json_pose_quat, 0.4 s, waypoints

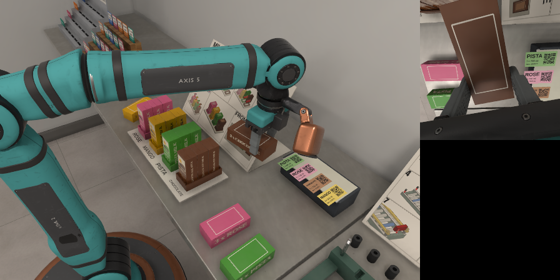R 507 -139 194, -1 5 -100, 98 20 0, 55. Base. Camera 80 -555 694, 42 64 -64, 84 -54 0
{"arm": {"position": [0.507, -0.139, 0.194], "rotation": [0.023, -0.632, -0.775, -0.016], "gripper": 0.055}, "base": [0.000, 0.000, 0.000]}

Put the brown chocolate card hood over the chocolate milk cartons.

{"arm": {"position": [0.469, -0.105, 0.196], "rotation": [0.027, -0.405, -0.914, -0.013], "gripper": 0.052}}
